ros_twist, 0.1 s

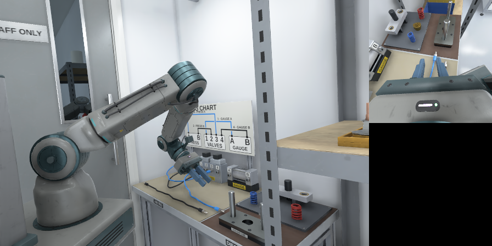R 413 -288 99, -24 -71 -66, -94 33 -2, 29. Base. Camera -398 -489 389, 95 31 -8, 30 -95 -8

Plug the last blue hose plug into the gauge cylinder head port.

twist: {linear: {x: -0.052, y: -0.085, z: -0.149}, angular: {x: 0.01, y: 0.01, z: -0.37}}
gripper: {position: 0.029}
cmd_vel: {linear: {x: 0.000, y: 0.000}, angular: {z: 0.00}}
